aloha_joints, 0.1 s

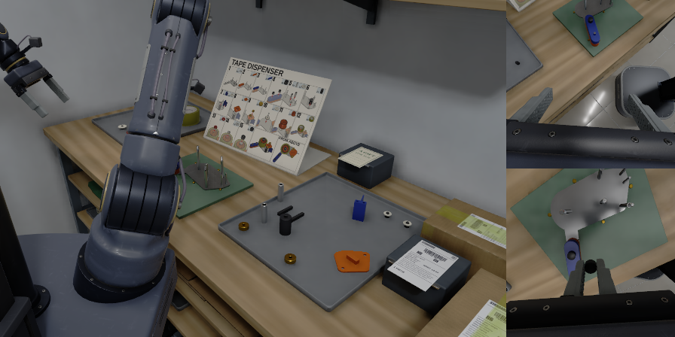R joints -13 35 -2 89 -21 62 94, 505 -152 138, 0 0 -100, -95 -31 0, 17. L joints 17 34 22 73 3 76 -91, 538 172 225, -2 -57 -82, -100 4 0, 110. Torso joints 480. Base. Camera -522 -411 607, 88 3 -47, 3 -100 0
[0.303, 0.590, 0.388, 1.282, 0.050, 1.318, -1.591, 1.00, -0.223, 0.604, -0.030, 1.552, -0.368, 1.088, 1.639, 0.15, 0.480, 0.000, 0.000, 0.000]

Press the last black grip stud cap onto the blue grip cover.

[0.303, 0.590, 0.389, 1.282, 0.051, 1.318, -1.591, 1.00, -0.298, 0.684, -0.022, 1.478, -0.358, 1.105, 1.713, 0.07, 0.480, 0.000, 0.000, 0.001]
